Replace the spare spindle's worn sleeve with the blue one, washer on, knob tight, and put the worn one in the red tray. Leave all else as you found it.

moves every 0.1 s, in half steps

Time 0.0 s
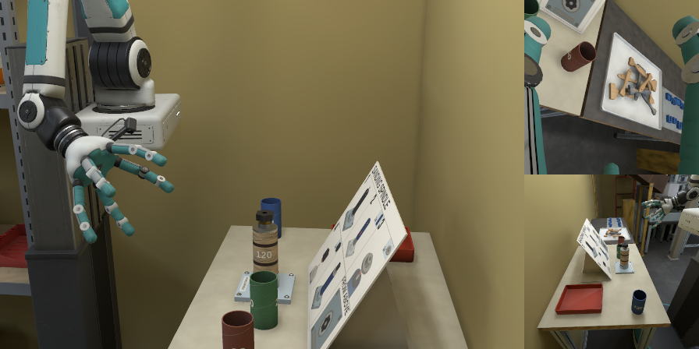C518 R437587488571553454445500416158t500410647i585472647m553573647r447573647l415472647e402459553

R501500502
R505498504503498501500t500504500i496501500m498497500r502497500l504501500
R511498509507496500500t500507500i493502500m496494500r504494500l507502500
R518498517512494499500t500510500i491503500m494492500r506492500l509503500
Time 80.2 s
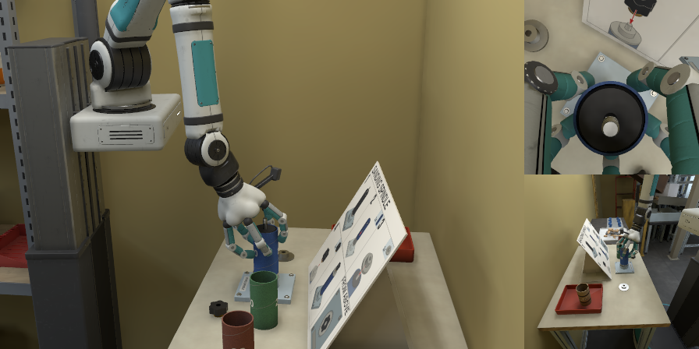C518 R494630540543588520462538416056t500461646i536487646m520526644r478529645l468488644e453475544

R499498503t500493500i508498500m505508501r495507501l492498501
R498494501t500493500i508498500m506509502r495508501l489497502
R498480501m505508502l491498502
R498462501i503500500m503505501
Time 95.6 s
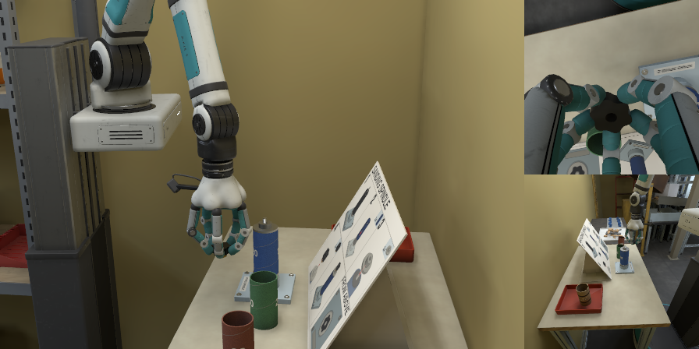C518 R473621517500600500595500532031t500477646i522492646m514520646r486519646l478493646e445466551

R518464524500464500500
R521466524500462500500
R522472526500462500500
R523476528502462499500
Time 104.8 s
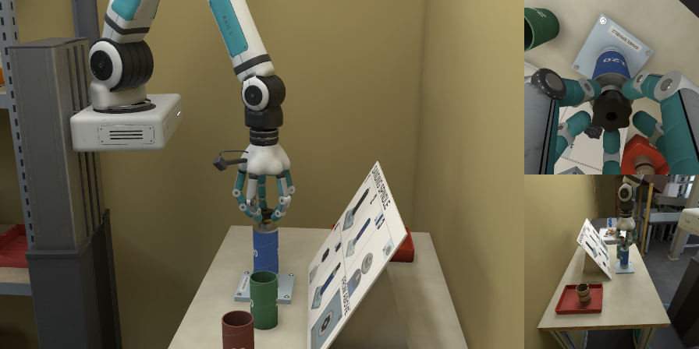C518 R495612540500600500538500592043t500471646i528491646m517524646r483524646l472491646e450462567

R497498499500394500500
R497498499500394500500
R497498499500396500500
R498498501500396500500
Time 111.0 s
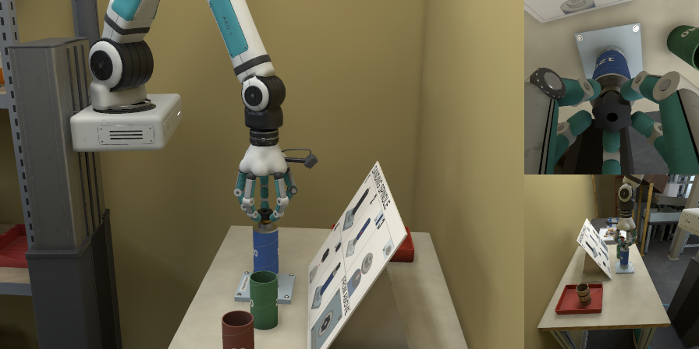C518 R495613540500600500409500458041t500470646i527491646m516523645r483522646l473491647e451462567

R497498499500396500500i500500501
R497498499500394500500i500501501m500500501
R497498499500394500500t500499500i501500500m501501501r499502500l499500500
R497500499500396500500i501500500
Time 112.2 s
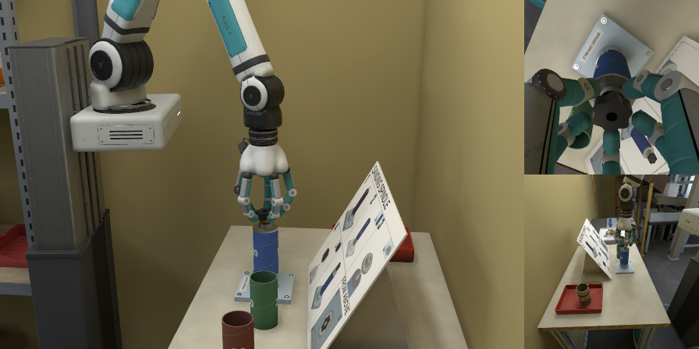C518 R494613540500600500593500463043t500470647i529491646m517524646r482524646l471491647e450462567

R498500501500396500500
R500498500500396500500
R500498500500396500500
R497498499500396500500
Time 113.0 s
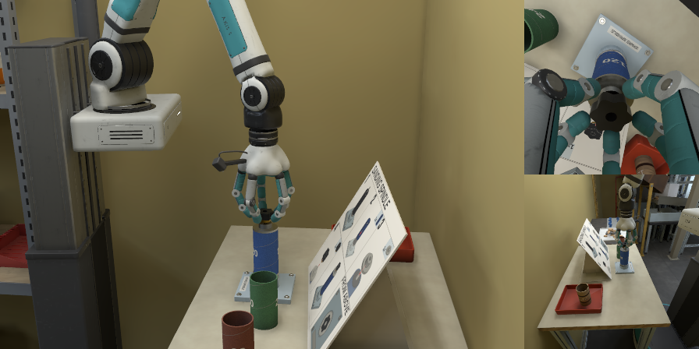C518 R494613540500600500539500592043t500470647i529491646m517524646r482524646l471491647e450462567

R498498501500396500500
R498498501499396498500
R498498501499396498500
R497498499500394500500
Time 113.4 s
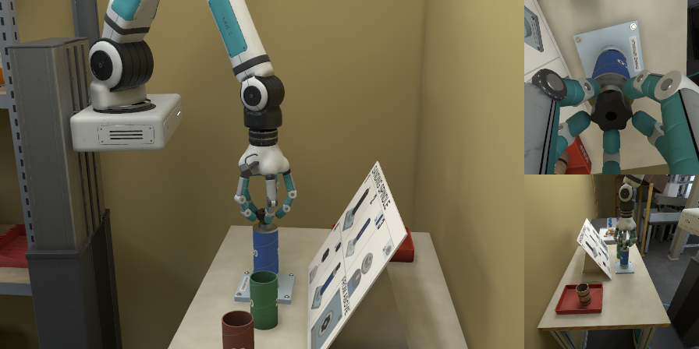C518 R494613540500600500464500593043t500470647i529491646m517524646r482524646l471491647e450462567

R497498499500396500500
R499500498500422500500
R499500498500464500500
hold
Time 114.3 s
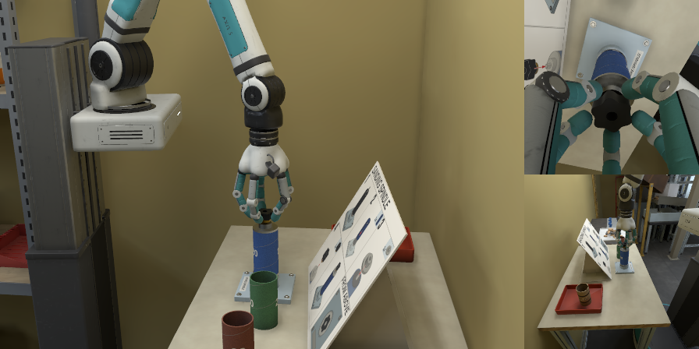C518 R494613540500600500427500568039t500473647i527491647m516523647r484523647l474492647e451462567

R497498499500508500500t500506500i495502500m497496500r503496500l505502500
R497498499500518500500t500506500i495502500m499498500r503496500l505502500
R497500499500530500500t500500499i497501500m500500499r500500499l501500500
R497500499500556500500t500507496i491503495m493491495r505492495l509502495
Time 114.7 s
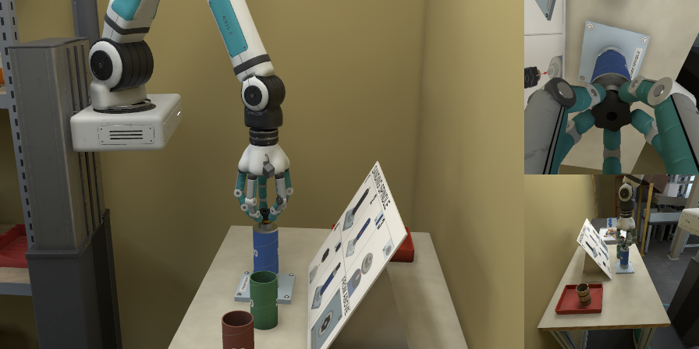C518 R494612540500600500437500577034t500477648i523492648m516521647r485521647l477493648e450462567

R498500501500584500500t500513492i483506490m488484490r510485490l517505490
R498500501500600500500t500518491i478508487m485480487r514480487l523507487
R498498501500604500500r513482488l522507487
R498498501500604500500t500516492m485482488l521506488
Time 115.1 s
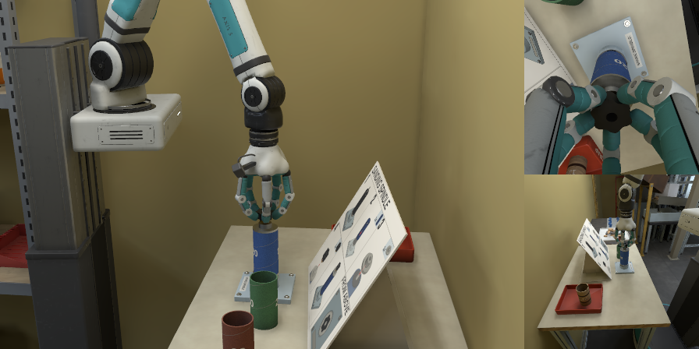C518 R494613540500600500499500600031t500478646i522493646m515519646r486519646l479493646e451462567

R498498501500604500500i480508488
R498498501500606500500
R498498501500606500500
R498498501500604500500
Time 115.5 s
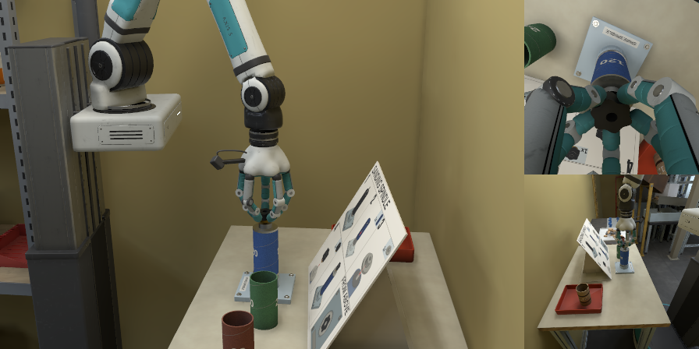C518 R494613540500600500570500572031t500478646i521493646m515519646r486519646l479493646e451462567

R498498501500604500500
R498498501500606500500
R498498501500606500500
R498498501500604500500
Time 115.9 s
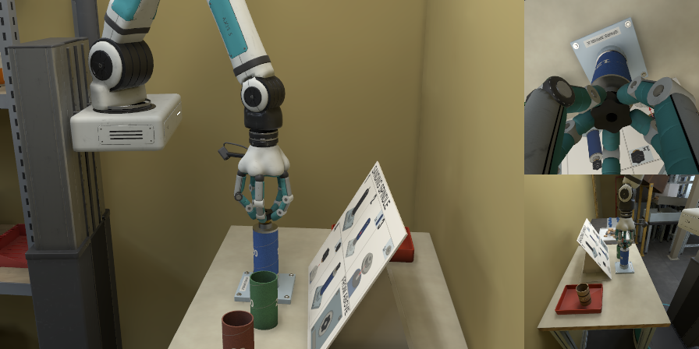C518 R494613540500600500600500502030t500478646i521493646m515519646r486519646l479493646e451462567

R498498501500604500500r514483489
R497498499500606500500
R497498499500606500500
R498498501500606500500
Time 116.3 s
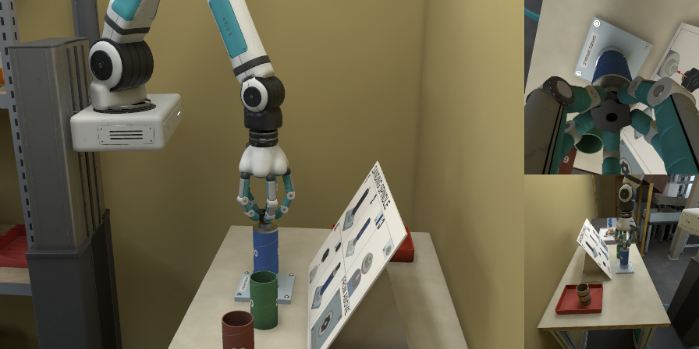C518 R494613540500600500573500432031t500478646i521493646m515519646r486519646l479493646e451462567

R498498501500604500500
R497498499500604500500
R497498499500606500500
R497498499500606500500
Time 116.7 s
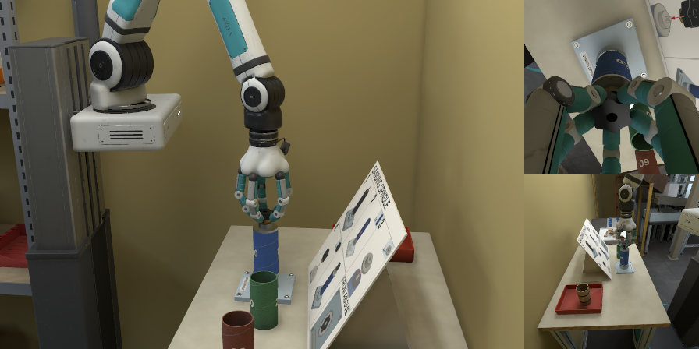C518 R494613540500600500504500400031t500478646i522493646m515519646r486519646l479493646e451462567

R497498499500604500500m484483488
R497498499500604500500
R497498499500606500500
R497498499500606500500
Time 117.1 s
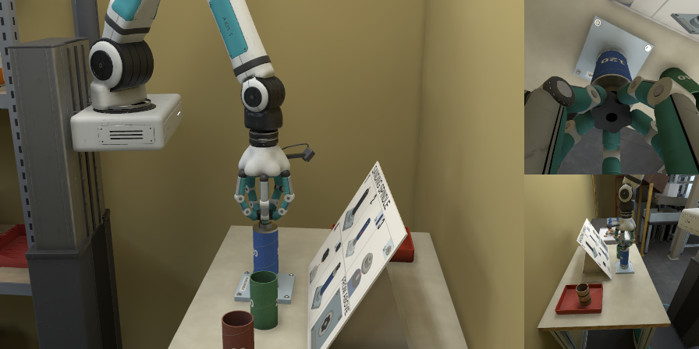C518 R494613540500600500433500426031t500478646i521493646m515520646r486519646l479493646e451462567

R497498499500604500500
R497498499500604500500r515484489
R497498499500606500500
R497498499500606500500
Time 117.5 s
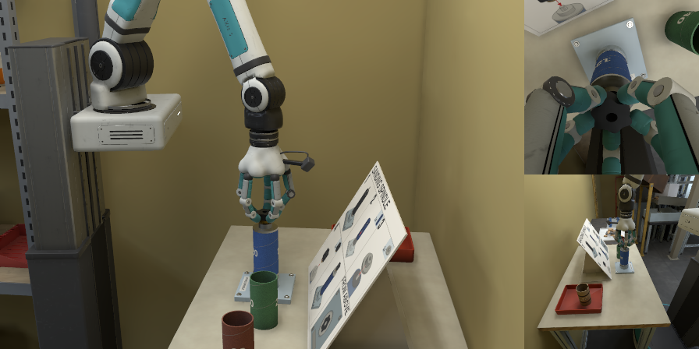C518 R495613540500600500400500493031t500478646i521493646m515520646r486519646l479493646e451463567

R497498499500592500500
R498498501500554500500
hold
hold
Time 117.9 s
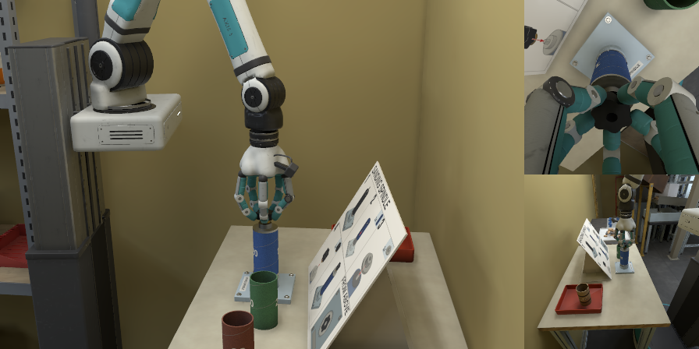C518 R495613540500600500407500536031t500478646i522493646m515520646r486519646l479493646e451463567

Rt500514493i482508489m485484489r514485490l519505489
R496498501499496498500t500506497i491504496m493493496r506493496l509503496
R496498501499494498500t500499500i500499500m500499500r500500501l500500501
R497498499500490500500m501500500r500501500l499500500
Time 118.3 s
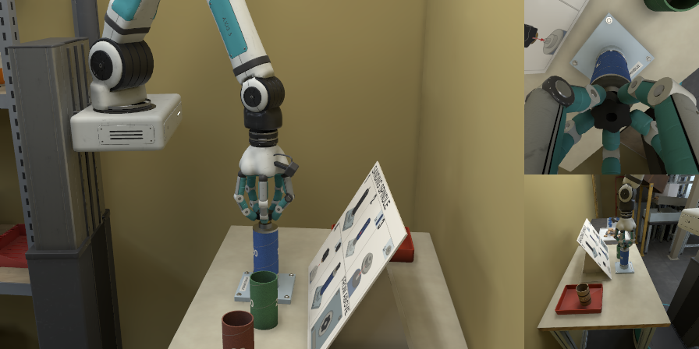C518 R494613540500600500406500534032t500477647i522493647m515520647r485519647l478492647e451462567

R498498501500478500500i500500499m501500500
R498500501500460500500t500500499i500500499m500501499r500501499l500500499
R497500499500432500500t500499499i501500499m501501499r500502499l499500499
R497498499500410500500t500494500i505498500m503504500r498505500l495499500
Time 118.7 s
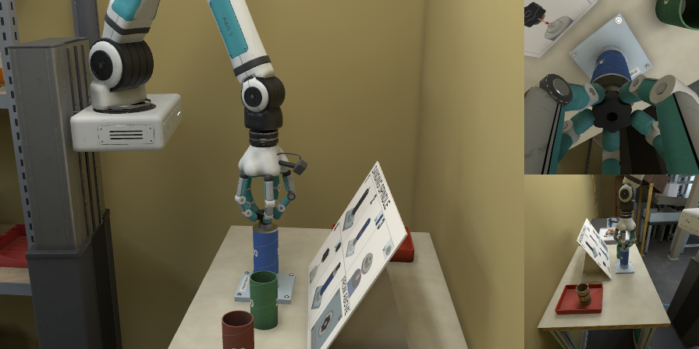C518 R494613540500600500400500504036t500476646i524492646m516522646r484521646l477491646e451462567

R497498499500398500500t500493500r498505500l494499500
R497498499500396500500m501502501r498503501l494500500
R497498499500394500500t500499500r499500500l498500500
R498498501500394500500r500499500
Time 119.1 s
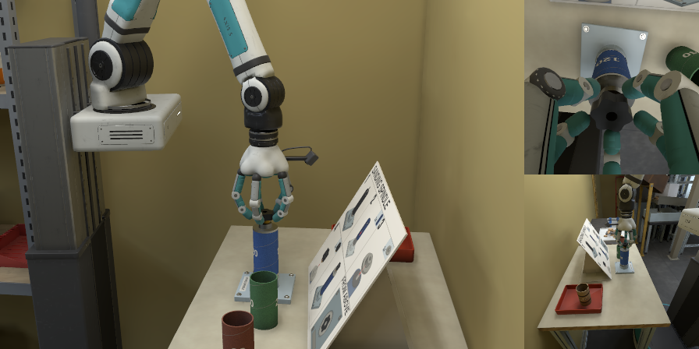C518 R494613540500600500425500434046t500469646i528490646m518525647r482525647l471491646e451462567

R498498501500396500500
R497498499500396500500
R499500498500396500500
R499500498500394500500
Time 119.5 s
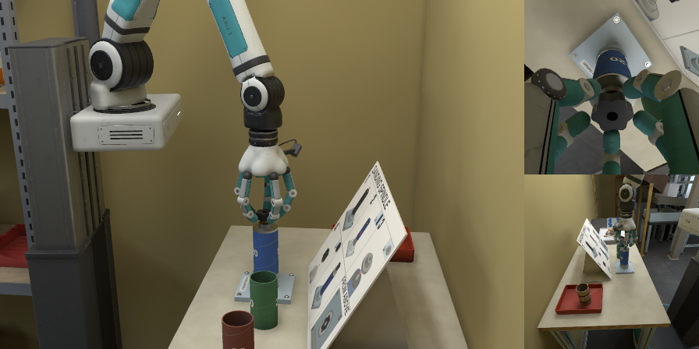C518 R494613540500600499492499400044t500470646i529490646m518525647r482524646l471491646e451462567

R498498501501394502500
R498498501501396502500
R497498499500396500500
R497498499502396499500
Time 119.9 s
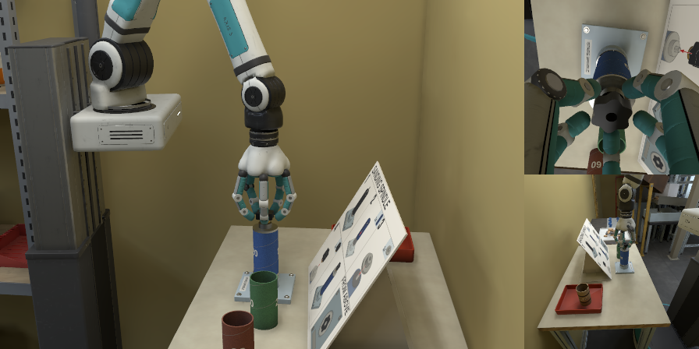C518 R494613540500600500565500424044t500470646i529490646m518525647r482524646l471491646e451462567

R497498499500396500500
R498500501500394500500
R498500501500394500500
R499498498500396500500
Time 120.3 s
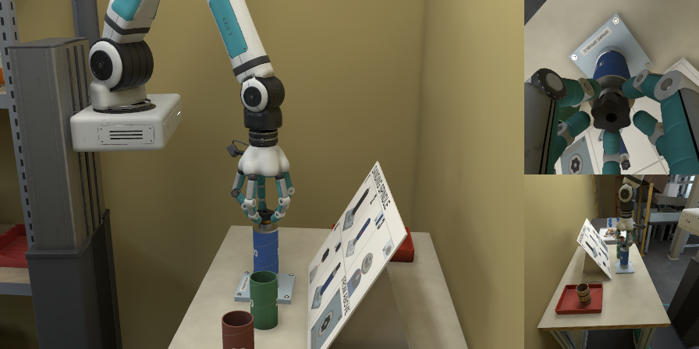C518 R494613540500600500600500491044t500470646i529490646m518525647r482524646l471491646e451462567

R499498498500396500500
R498498501500396500500
R498498501500394500500
R497498499500394500500
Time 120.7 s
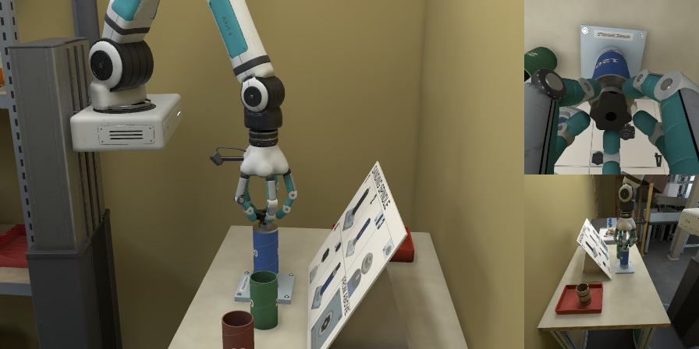C518 R494613540500600500577500563044t500470646i529490646m518525647r482524646l471491646e451462567

R497498499500396500500
R498500501500396500500
R498500501500396500500
R497498499500396500500
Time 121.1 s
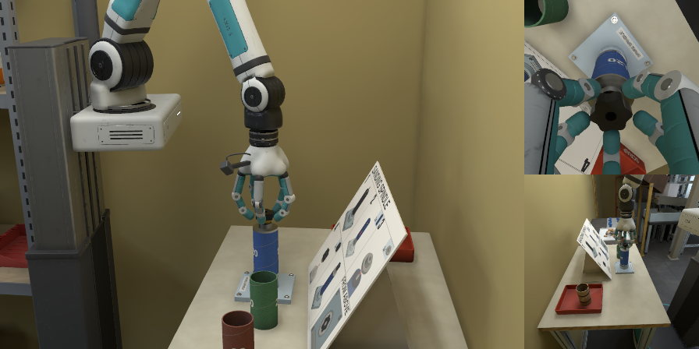C518 R494613540500600500511500599044t500470646i529490646m518525647r482524646l471491646e451462567

R497498499500394500500
R497498499500394500500
R498498501500396500500
R500498500500422500500
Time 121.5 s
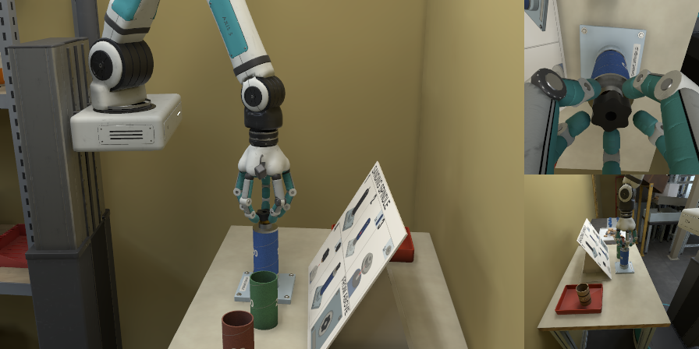C518 R494613540500600500438500579044t500470646i529490646m518525647r482524646l471491646e451462567

R497500499500464500500
R497500499
hold
Rm499499499
Rt500503500i497501500m497496499r502497500l503501500
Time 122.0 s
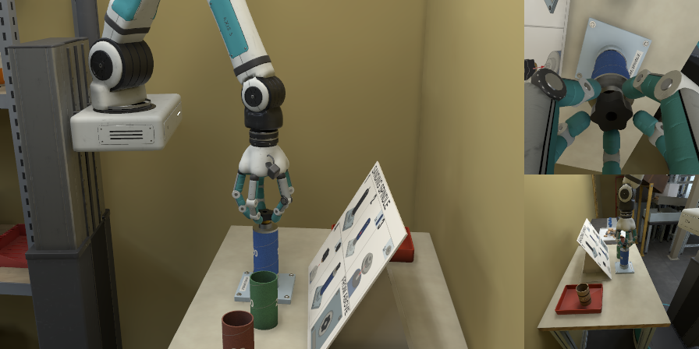C518 R494613540499600500427500568044t500470646i529490646m518524647r482524646l471491646e451462567

Rt500504500i496502500m497495499r503496500l504501500
R497498499502504499500t500504500i496502500m497496500l504501500
R497498499502508499500t500504500i496502500m498497500r503496500l505501500
R497498499500518500500t500499500i496501500m497497500r503496500l504501500
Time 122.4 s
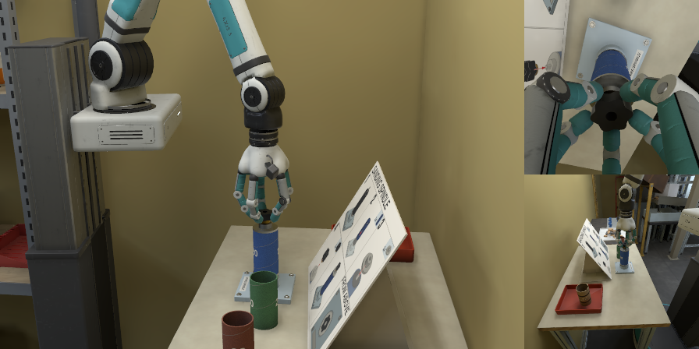C518 R494613540500600500429500570035t500474647i524492646m514520646r485520647l475492647e451462567

R498498501500530500500i495501500m497496500r503496500l502500500
R498498501500556500500i495501500m500501500r500500499l500499500
R499500498500584500500t500506498i494502497m496496497r503495497l507502497
R499500498500598500500t500511496i488505493m492491493r507489493l514504493
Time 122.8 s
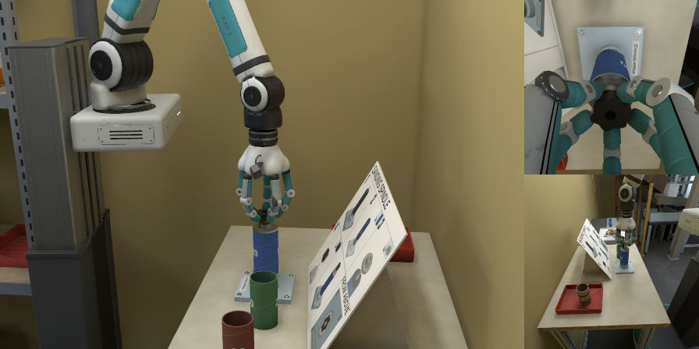C518 R494613540500600500462499592033t500473646i522492647m514518646r487519646l475493647e451462567

R500500500500604500500t500514494i483507489m489485490r511484490l520505489
R498498501498606501500t500515493i479507487m487482488r513481487l524505487
R498498501498604501500
R497498499500604500500
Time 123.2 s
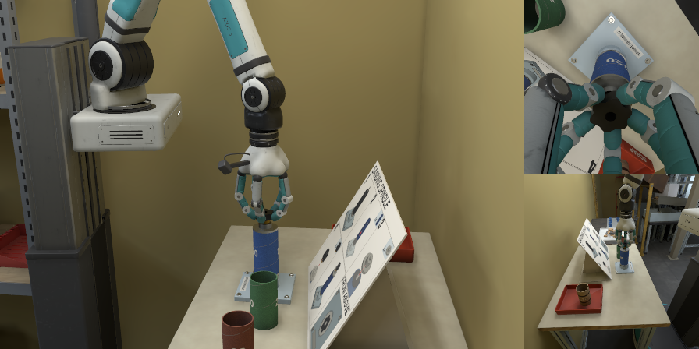C518 R494613540500600500537500593029t500476646i521492646m513517645r488518646l476494646e451462567

R497498499500606500500i480508488m487484489
R497498499500606500500
R497498499500604500500
R497498499500604500500
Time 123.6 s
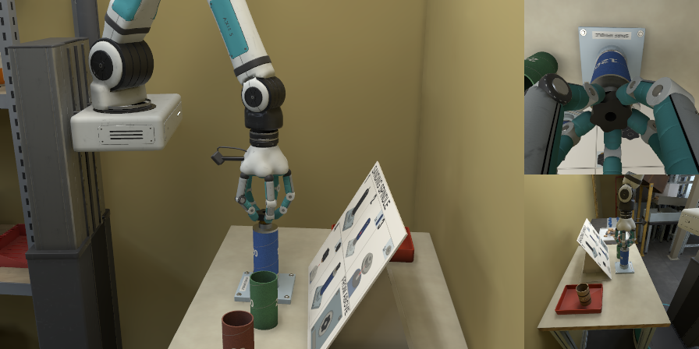C518 R495613540500600500591500541029t500476646i521492646m513517645r488518646l476494646e451463567

R497498499500606500500
R497498499500606500500
R496498501500604500500
R496498501499604498500
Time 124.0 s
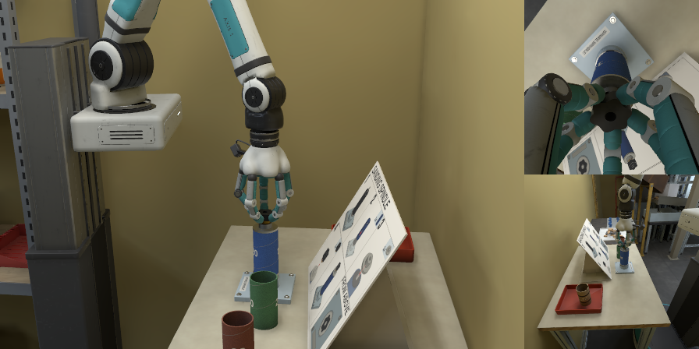C518 R495613540499600500594500465029t500476646i521492646m513517645r488518646l476494646e451463567

R496498501499604498500r511481488l523503488
R496498501500606500500
R496498501500606500500
R496498501500604500500
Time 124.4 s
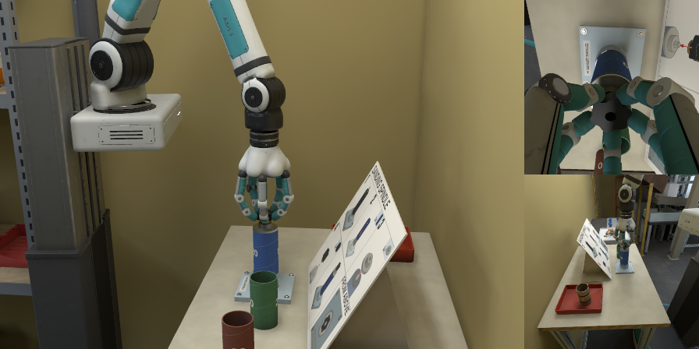C518 R495613540500600500543500410029t500476646i521492646m513517645r488518646l476494646e451463567

R497498502500604500500
R497498502500604500500
R497498502500604500500
R497498502500606500500
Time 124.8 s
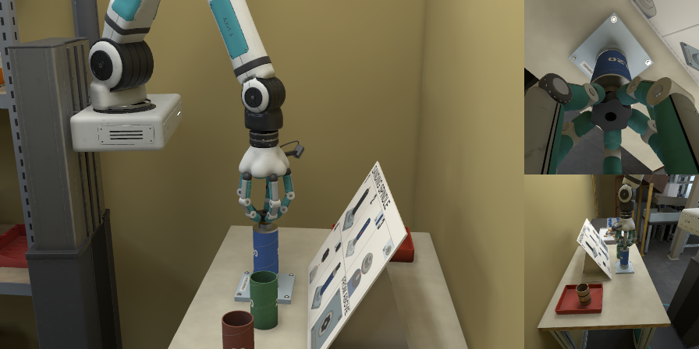C518 R494613540500600500468500405029t500476646i521493646m513517645r488518646l476494646e451463567

R497498502499606498500
R497498502499604498500i481508489m486484489l523502488
R497498502500604500500
R499498503500606500500
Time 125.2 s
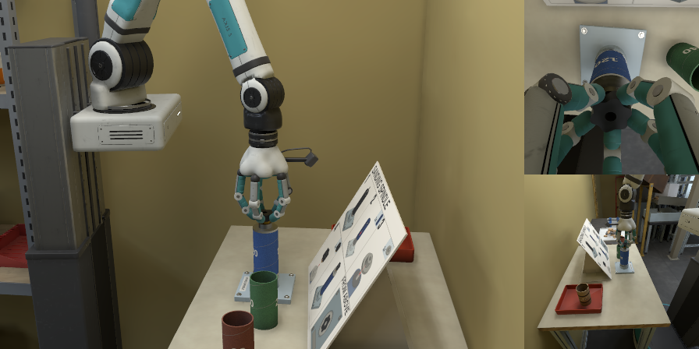C518 R494613540500600500411500455029t500476646i521493646m512517646r488518646l476494646e451463567

R499498503500606500500
R499498503500604500500
R498498501500592500500
R498498501500554500500
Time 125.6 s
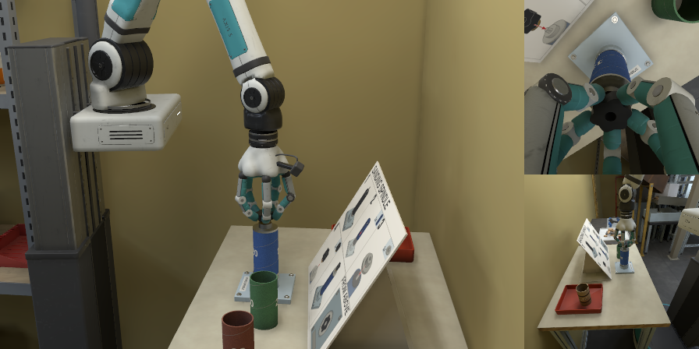C518 R494613540500600500404500527029t500476646i521493646m512517646r488518646l476494646e451463567

Rt500515492
Rt500514493i484507491m488486490r510483490l521502490
Rt500511495i487506493m491490493r508486492l517501492
Rt500507497i492504496m494493496r505491496l512501496
Rt500502499i498501499m498498499r502498499l503500499
R499498503500498500500t500499500i500500499m500499500r500500499l500500499
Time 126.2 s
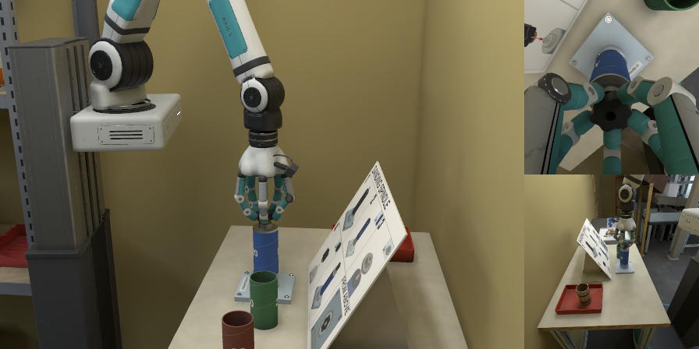C518 R494613540500600500406500534031t500475646i522492646m513518646r487519646l475493647e451463567

R498498501500494500500i500500499m500500499
R500498500500488500500i500500499m500500499r500500499l500500499
R500498500500474500500t500499500m500501500r499500500l499500500
R498498501500454500500t500497500i503499500m502502500r498502500l497499500
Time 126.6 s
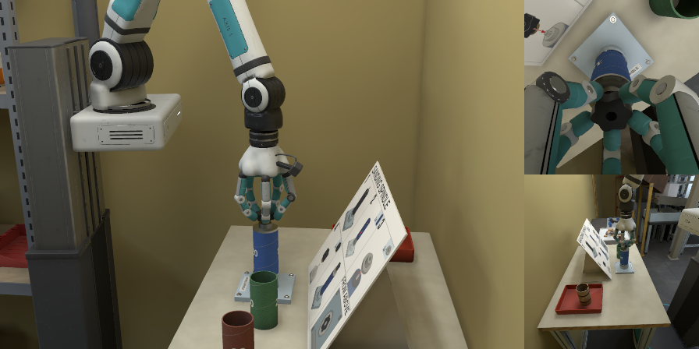C518 R494613540500600500402500520034t500473646i524493646m514520646r486520646l474493646e451463567

R498498501500428500500t500497499i503498500m502502500r498503500
R498500501500406500500r499502500l498499500
R498500501500396500500t500501500
R497498499502396499500
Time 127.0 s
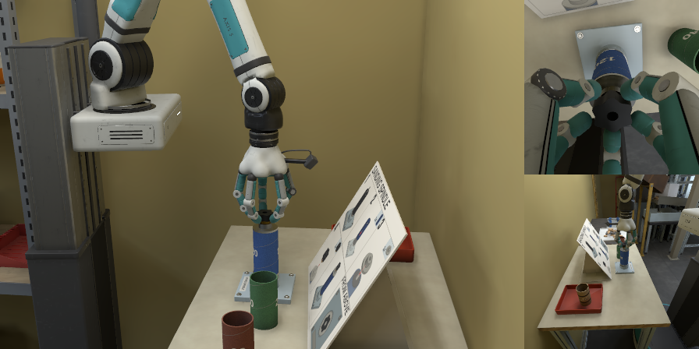C518 R494613540499600500411499454039t500471646i526491646m515522646r485522646l472492646e451463567

R499498498502396499500i499500500m500498499
R499498498500396500500i501500500m500500499r499501500
R498498501500396500500t500499500i502500500m502502500r499502500l500499500
R498498501500396500500m502503501r498502501
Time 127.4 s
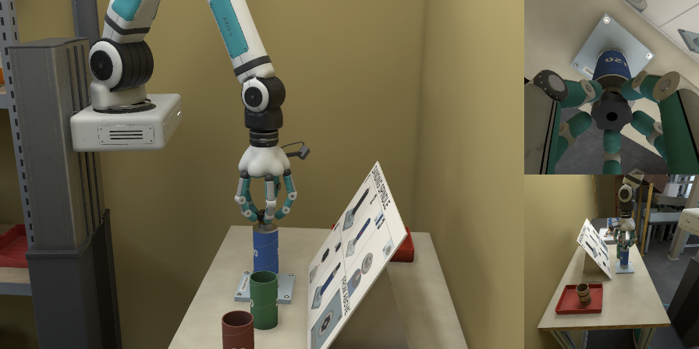C518 R494613540500600500469500405040t500472646i527491646m516523646r484523646l472492646e451463567

R497500499500394500500
R497500499500394500500t500499500
R497498499502396499500
R497498499502396499500
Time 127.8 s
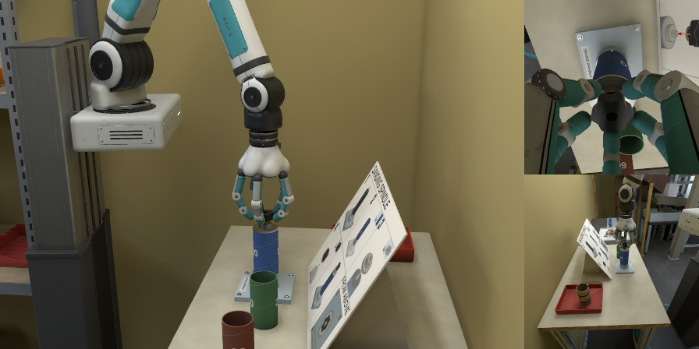C518 R494613540500600500544500410043t500471646i528491646m517524646r483524647l472491646e451462567

R497498499500396500500
R498500501500396500500
R500498500500396500500
R499498498500396500500
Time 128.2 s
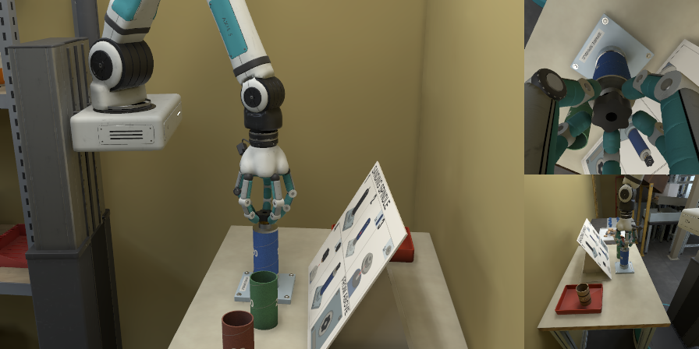C518 R494613540500600500594500466043t500470646i528491646m517524646r483524647l472491646e451463567

R497498499500394500500
R498500501500394500500
R498500501500396500500
R498498501500396500500
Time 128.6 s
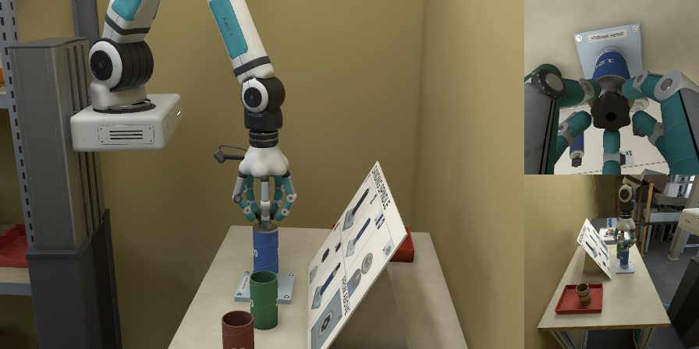C518 R494613540500600500591500542043t500470646i528491646m517524646r483524647l472491646e451463567

R497498499500396500500
R497498499500396500500
R497498499500396500500
R500498500500396500500
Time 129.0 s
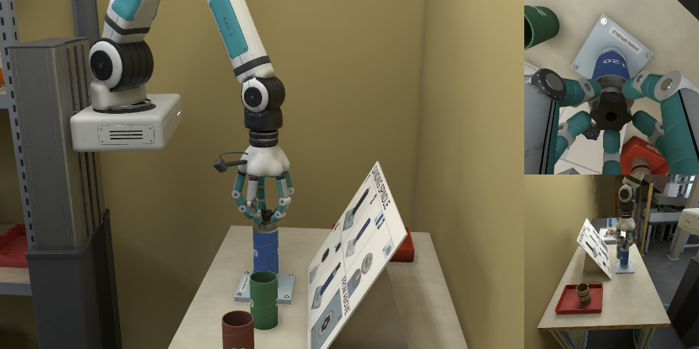C518 R494613540500600500536500593043t500470646i528491646m517524646r483524647l472491646e451463567

R498498501500396500500
R497500499500396500500
R497500499500394500500
R497498499502394499500
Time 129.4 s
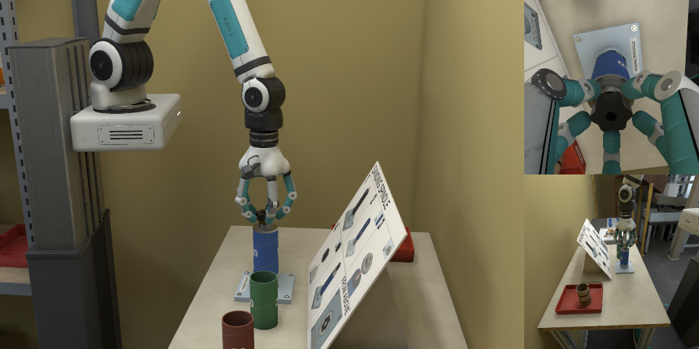C518 R494613540499600500460500592043t500470646i528491646m517524646r483524647l472491646e451463567

R498498501502398499500
R497498499499432498500
R499498498499472498500
R500498500500494500500
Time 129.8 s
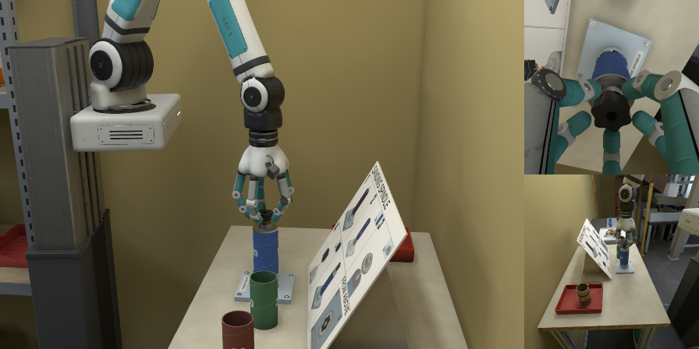C518 R495613540500600500427500568043t500470646i528491646m517524646r483524647l472491646e451462567

hold
Rm500499500r501499499
Rt500503500i497501500m498497500r503496499l504501500
R497498499500502500500t500504500m497496500r503496500
